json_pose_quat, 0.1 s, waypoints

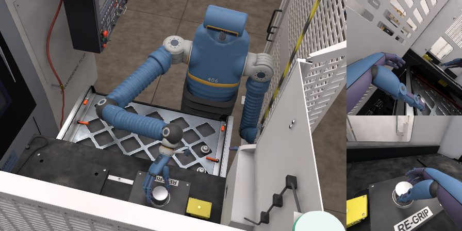R 856 -94 238, 44 40 -80, 70 -71 2, 68, tips 6 32 147, 24 126 137, 7 103 142, -11 100 137. L 554 192 117, 50 -86 -10, -86 -50 -5, 116, tips 15 27 139, 23 -111 142, 6 -111 142, -11 -111 137. Camera 1445 -19 1460, -62 -8 -78, -22 97 7
{"right": {"position": [0.856, -0.094, 0.238], "rotation": [0.108, -0.878, -0.363, -0.293], "gripper": 0.068, "thumb": [0.006, 0.032, 0.147], "index": [0.024, 0.126, 0.137], "middle": [0.007, 0.103, 0.142], "ring": [-0.011, 0.100, 0.137]}, "left": {"position": [0.554, 0.192, 0.117], "rotation": [0.318, 0.632, -0.385, 0.592], "gripper": 0.116, "thumb": [0.015, 0.027, 0.139], "index": [0.023, -0.111, 0.142], "middle": [0.006, -0.111, 0.142], "ring": [-0.011, -0.111, 0.137]}}

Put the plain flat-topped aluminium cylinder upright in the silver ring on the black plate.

{"right": {"position": [0.856, -0.095, 0.235], "rotation": [0.107, -0.878, -0.362, -0.293], "gripper": 0.052, "thumb": [0.011, 0.066, 0.139], "middle": [0.006, 0.088, 0.142], "ring": [-0.010, 0.084, 0.137]}, "left": {"position": [0.554, 0.193, 0.117], "rotation": [0.318, 0.632, -0.385, 0.593]}}
